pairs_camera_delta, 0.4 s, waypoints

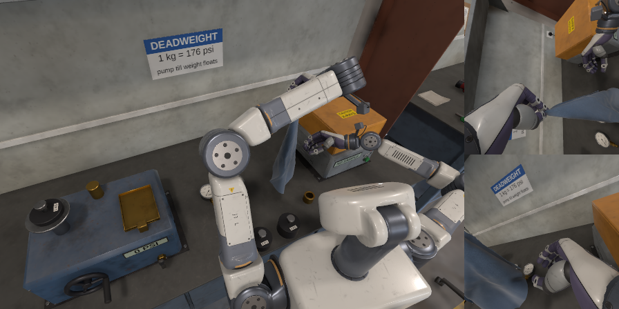R 312 -23 1003, -83 55 11, -35 -67 65, 24, tips 15 27 124, 21 66 126, 4 66 126, -13 66 122, -28 69 109. L 194 -151 765, -54 43 72, -35 67 -66, 0, tips 15 -49 122, 23 -53 126, 5 -45 124, -13 -47 121, -27 -49 109. Base. Camera 1854, 1 -70 -72

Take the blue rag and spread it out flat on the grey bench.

R: position x=-50 y=+18 z=-8 rotation rx=+0.0 ry=+3.9 rz=+3.9 grip=-10 thumb thumb_x=+0 thumb_y=+9 thumb_z=-2 index index_x=+0 index_y=-6 index_z=-1 middle middle_x=+0 middle_y=-4 middle_z=-1 ring ring_x=+0 ring_y=-1 ring_z=+0 little little_x=+0 little_y=-3 little_z=+0 | L: position x=+0 y=+0 z=+0 thumb thumb_x=+6 thumb_y=-30 thumb_z=-19 index index_x=-5 index_y=+26 index_z=-13 middle middle_x=+0 middle_y=+9 middle_z=-5 ring ring_x=+0 ring_y=+0 ring_z=+0 little little_x=+0 little_y=-1 little_z=+0 | base forward=+0 left=+0 turn_left=+0.0
